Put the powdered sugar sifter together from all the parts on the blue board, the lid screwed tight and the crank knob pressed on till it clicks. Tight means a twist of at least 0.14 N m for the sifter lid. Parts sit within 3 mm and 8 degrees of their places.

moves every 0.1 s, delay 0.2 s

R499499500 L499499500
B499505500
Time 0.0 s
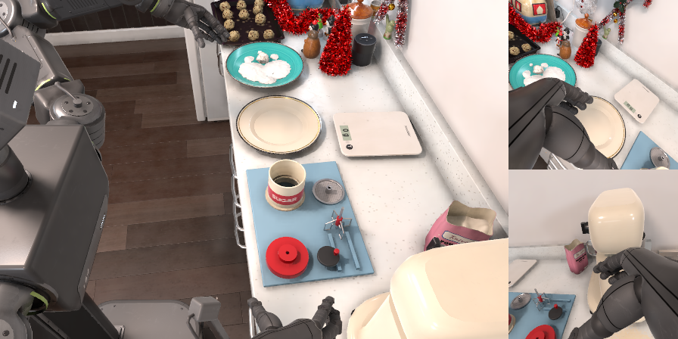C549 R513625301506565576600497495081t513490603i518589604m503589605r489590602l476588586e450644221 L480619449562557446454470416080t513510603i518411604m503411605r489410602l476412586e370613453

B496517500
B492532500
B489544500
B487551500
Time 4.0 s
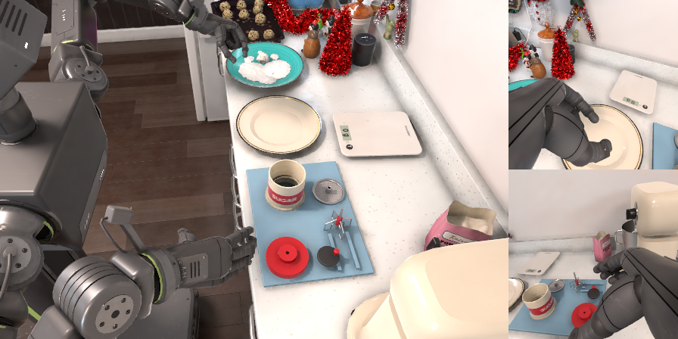C549 R486625327506565576600497495081t513490603i518589604m503590605r489590602l476588586e419632242 L497636450538576448425493434016t513481604i513440605m506463562r492466555l482468550e400616498

Re498498500 L551530442524530500500e610567478
L551530436528533501500e598532467
L551530434530535501500e586507463
L550531435531536501500e576490460
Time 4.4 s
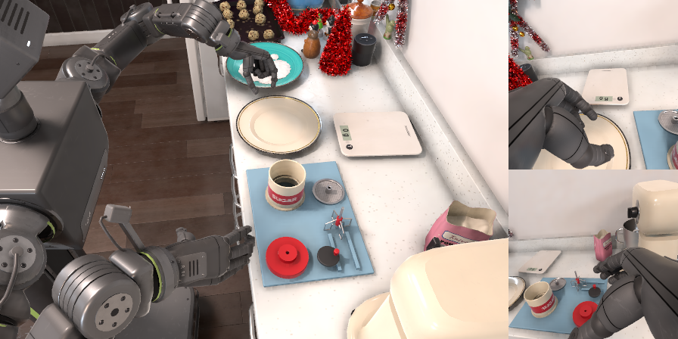C549 R487625328506565575600497495081t513490603i518589604m503590605r489590602l476588586e418632242 L512647434523588458409505460022t512485604i513437605m505463563r492466555l482467550e435641495

L551533438531536501500e569478457
L550535440531536501500e562472455
L548536444531536500500e557476450
L546537448531536500500
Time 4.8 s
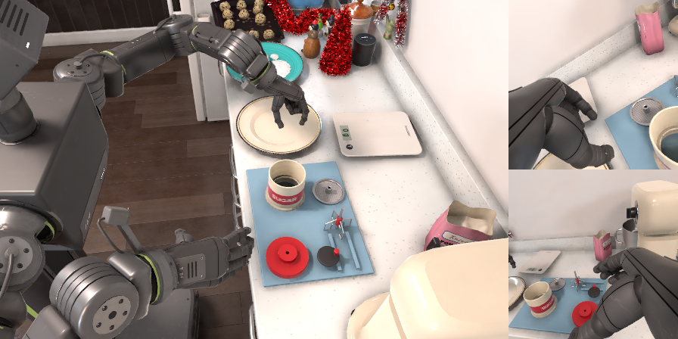C549 R486625327506565576600497495081t513490603i518589604m503590605r489590602l476588586e418631242 L528657414509598483400509500022t512485604i513437605m505463563r492466555l482467550e458637482

L542538453529534500500
L535537461524529500500
L527533470518522500500
L518526481511514499500
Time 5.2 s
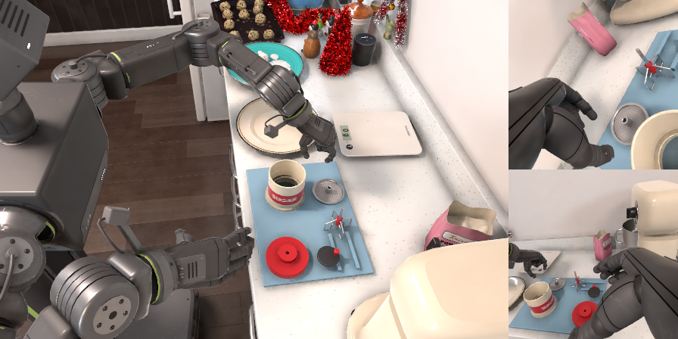C549 R486625327506565576600497495081t513490603i518589604m503590605r489590602l476588586e418631242 L541669399506599511408502538022t512485604i513437605m505463563r492466555l482467550e473634465

R498499501 L511518490506508499500
L505510497503503499500
hold
hold
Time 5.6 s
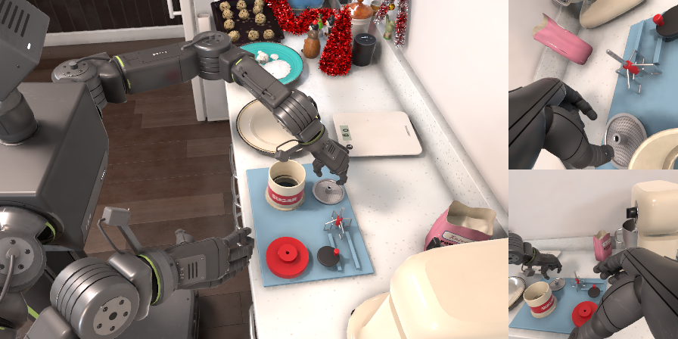C549 R486625327506565576600497495081t513490603i518589604m503590605r489590602l476588586e418631242 L546676394508598520413497549022t512485604i513437605m505463563r492466555l482467550e477635458

hold
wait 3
R497499501 L499498502
L498498502
hold
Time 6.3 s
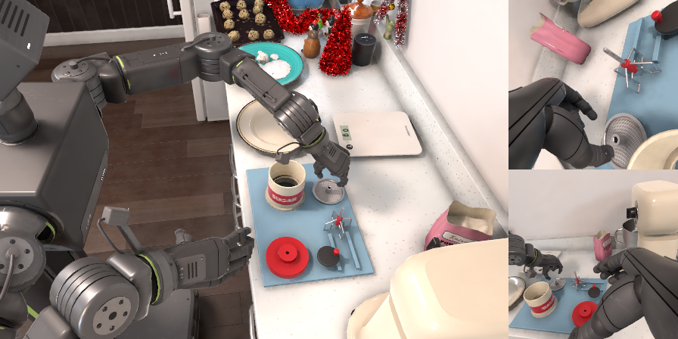C549 R486625327506565576600497495081t513490603i518589604m503590605r489590602l476588586e418631242 L547676394509597521413497549022t512485604i513437605m505463563r492466555l482467550e477636457

hold
hold
L500504502t500498500i500501500
L501509503t500495500i500504500
L502517505
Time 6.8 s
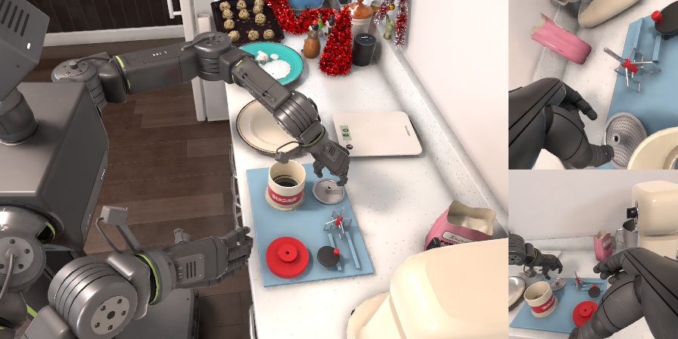C549 R486625327506565576600497495081t513490603i518589604m503590605r489590602l476588586e417631242 L546676394509597521413497549022t512485604i513437605m505463563r492466555l482467550e477636457

L502522506t500499500i500501500
L502525506t501490498i501509498m500500499r500500499l500500499
L501524506t500499500i500501500r500500501l501500500
L501519505t501492499i501507499r500500499l500500499
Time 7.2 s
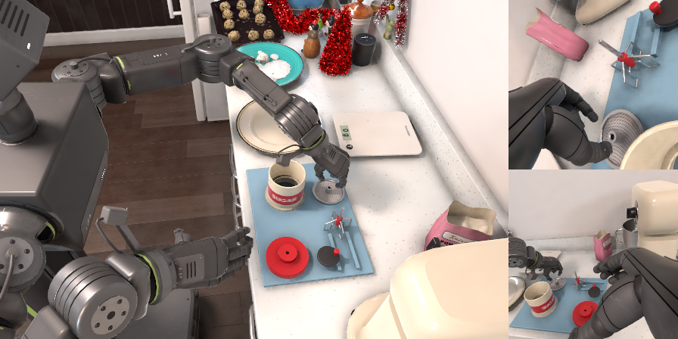C549 R486625327506565576600497495081t513490603i518589604m503590605r489590602l476588586e417631242 L547681396509597521413497549016t512481604i513440605m505463563r492466555l482467550e477639458

L500513504t500504501i499497501r500500501l500500501
L500507502m500500501
L499503501
hold
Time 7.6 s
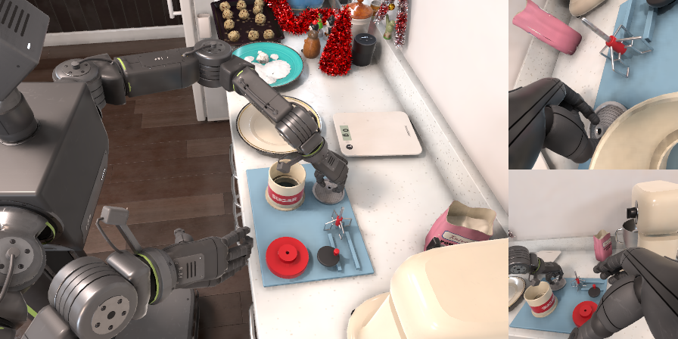C549 R486625327506565576600497495081t513490603i518589604m503590605r489590602l476588586e417631242 L548687397509597521413497549010t513477604i513444605m505463562r492466555l482467550e476642458

Lr500500499l500500499
hold
hold
L499500501t500494500i500504500
hold
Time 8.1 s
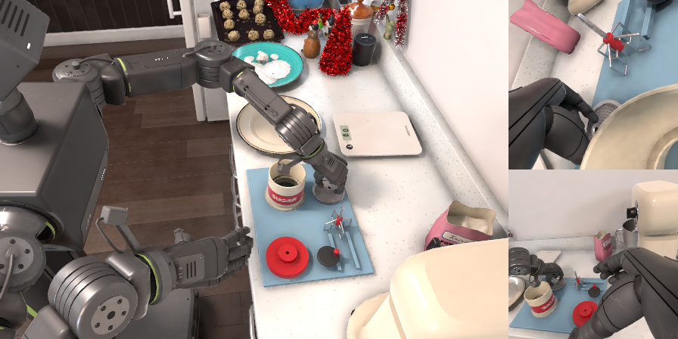C549 R486625327506565576600497495081t513490603i518589604m503590605r489590602l476588586e417631242 L548688397509597521413497549015t513480605i513442605m505463563r492466555l482467550e476642458

Li500505500
L499500501t500495500i500505500
Lt500495500i501505500
Lt500495500i501505500
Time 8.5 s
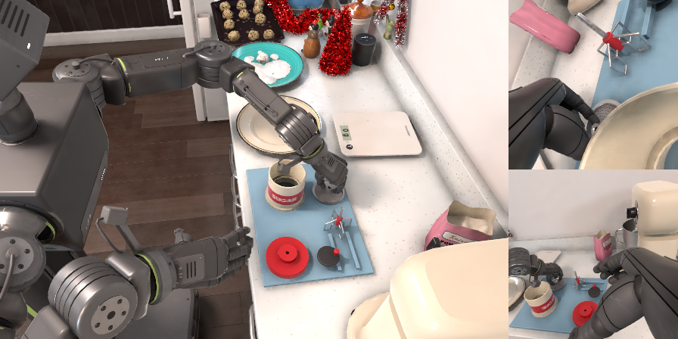C549 R486625327506565576600497495081t513490603i518589604m503590605r489590602l476588586e417631242 L548688397509597521413497549006t513474605i513447605m505463563r492466555l482467550e476642458

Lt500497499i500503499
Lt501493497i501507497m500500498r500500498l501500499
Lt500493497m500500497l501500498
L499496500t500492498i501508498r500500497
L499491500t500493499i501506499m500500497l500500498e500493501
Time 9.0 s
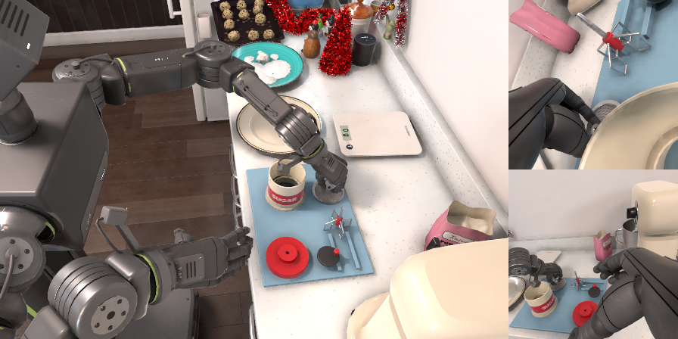C549 R486625327506565576600497495081t513490603i518589604m503590605r489590602l476588586e417631242 L548688397509597521413497549003t513472604i513449605m505463562r492466554l482467549e476642458

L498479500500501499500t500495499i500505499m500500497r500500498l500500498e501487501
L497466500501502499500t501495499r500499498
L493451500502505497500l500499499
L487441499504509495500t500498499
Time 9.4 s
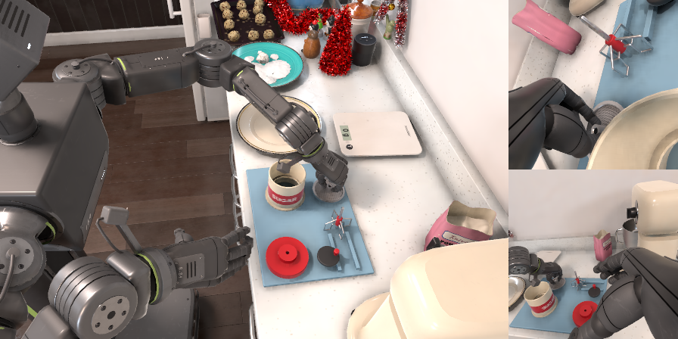C549 R486625327506565576600497495081t513490603i518589604m503590605r489590602l476588586e417631242 L548686397509597521413498549003t513472605i513449606m505463558r492466552l482467547e476640458

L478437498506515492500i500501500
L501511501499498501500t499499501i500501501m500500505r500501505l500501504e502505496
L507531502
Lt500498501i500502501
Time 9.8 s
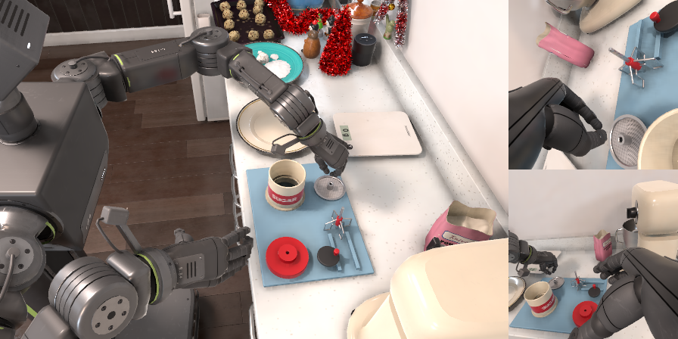C549 R486625327506565576600497495081t513490603i518589604m503590605r489590602l476588586e417630242 L545670397515596523417500556000t513467603i514454604m505463557r492465550l482466546e475633461

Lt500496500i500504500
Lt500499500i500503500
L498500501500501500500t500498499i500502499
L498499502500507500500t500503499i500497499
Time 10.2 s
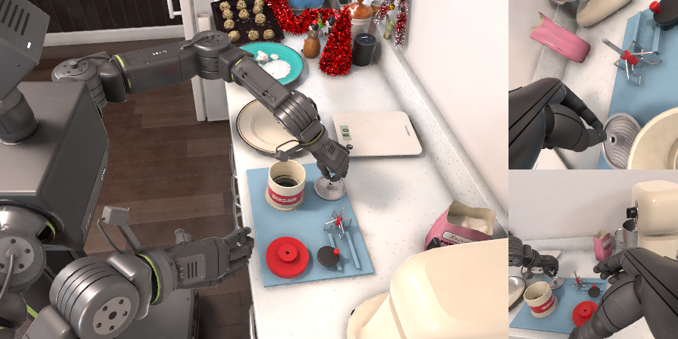C549 R486625327506565576600497495081t513490603i518589604m503590605r489590602l476588586e417630242 L547678397511597522414498552000t513465605i514455606m505463562r492467555l482467550e476636459

L499500503500515500500t500510500i499490500
L499500504499526501500t500513500i499487500
L499501506499534501500t500511500
L499503506499536501500
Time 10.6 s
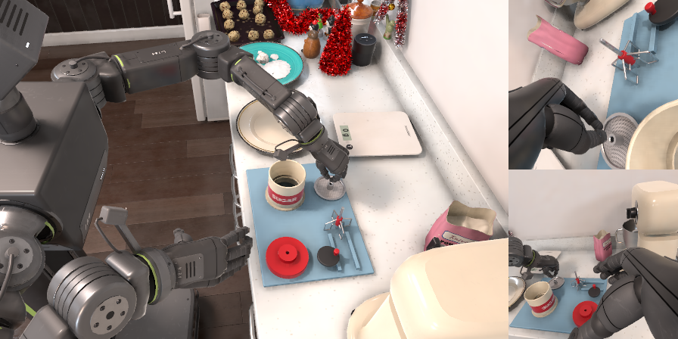C549 R486625327506565576600497495081t513490603i518589604m503590605r489590602l476588586e417630242 L547678397512597521418498556000t513469604i514452605m505463562r492467555l482467550e476636460

L500507506499532501500
L501514506499522500500i500499500
L503521505499513500500
L503524505
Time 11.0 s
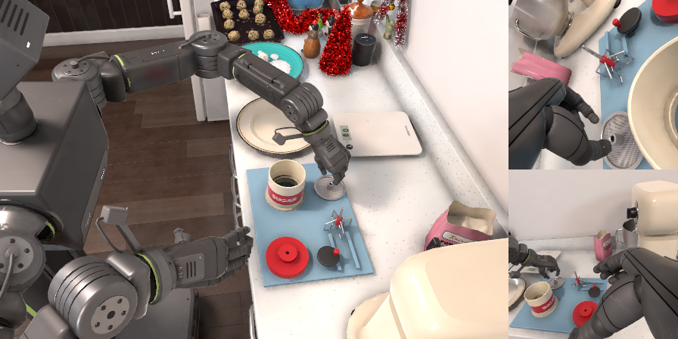C549 R486625327506565576600497495081t513490603i518589604m503590605r489590602l476588586e417630242 L547679399517597515445497584014t513479604i513442605m505463562r492467555l482467550e474639463

L503524504
L502519503
L501513502
hold
